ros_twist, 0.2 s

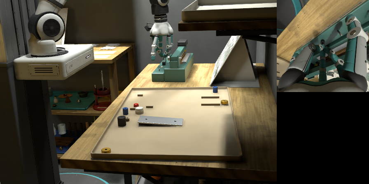R 442 374 92, 3 0 -100, 100 -1 3, 1, tips 0 -6 146, 89 -29 145, 5 7 146, -6 8 146, -90 -29 145. Base. Camera 762 -1355 438, -24 93 -29, 97 23 -6

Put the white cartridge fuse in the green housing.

twist: {linear: {x: -0.002, y: -0.001, z: -0.015}, angular: {x: 0.00, y: 0.00, z: 0.00}}
gripper: {position: 0.003}
thumb: {thumb_x: 0.000, thumb_y: 0.000, thumb_z: 0.000}
index: {index_x: 0.000, index_y: 0.000, index_z: 0.000}
middle: {middle_x: 0.000, middle_y: 0.000, middle_z: 0.000}
ring: {ring_x: 0.000, ring_y: 0.000, ring_z: 0.000}
little: {little_x: 0.000, little_y: 0.000, little_z: 0.000}
cmd_vel: {linear: {x: 0.000, y: 0.000}, angular: {z: 0.00}}
